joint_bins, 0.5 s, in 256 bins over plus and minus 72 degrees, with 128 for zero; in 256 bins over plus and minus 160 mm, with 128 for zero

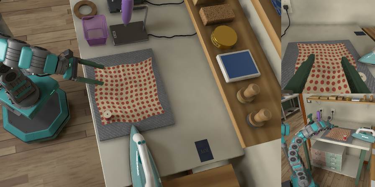R joints 13 -2 -3 17 47 23 141, 540 132 1077, 76 48 -44, 53 -85 0, 60. Torso joints 201. Camera 823 -215 1976, -11 37 -92, 86 51 10

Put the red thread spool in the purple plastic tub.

134 129 126 126 125 131 134 191 128
